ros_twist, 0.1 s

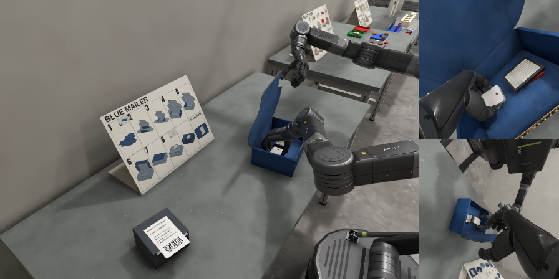R 571 -199 1011, 38 55 -75, -85 53 -4, 60, tips 15 9 125, 21 84 125, 4 84 125, -12 85 122, -28 87 110. L 523 50 818, 0 0 -100, -99 17 0, 39, tips 15 -19 124, 21 -72 126, 4 -73 125, -13 -73 122, -28 -69 109. Base. Camera 344 977 1550, 37 -71 -60, -89 -46 1

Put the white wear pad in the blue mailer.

right_twist: {linear: {x: 0.000, y: 0.000, z: 0.000}, angular: {x: 0.00, y: 0.00, z: 0.00}}
right_gripper: {position: 0.060}
right_thumb: {thumb_x: 0.000, thumb_y: 0.000, thumb_z: 0.000}
right_index: {index_x: 0.000, index_y: 0.000, index_z: 0.000}
right_middle: {middle_x: 0.000, middle_y: 0.000, middle_z: 0.000}
right_ring: {ring_x: 0.000, ring_y: 0.000, ring_z: 0.000}
right_little: {little_x: 0.000, little_y: 0.000, little_z: 0.000}
left_twist: {linear: {x: -0.003, y: -0.006, z: -0.016}, angular: {x: 0.00, y: 0.00, z: 0.00}}
left_gripper: {position: 0.024}
left_thumb: {thumb_x: 0.000, thumb_y: 0.000, thumb_z: 0.000}
left_index: {index_x: 0.000, index_y: 0.000, index_z: 0.000}
left_middle: {middle_x: 0.000, middle_y: 0.000, middle_z: 0.000}
left_ring: {ring_x: 0.000, ring_y: 0.000, ring_z: 0.000}
left_little: {little_x: 0.000, little_y: 0.000, little_z: 0.000}
cmd_vel: {linear: {x: 0.000, y: 0.000}, angular: {z: 0.00}}
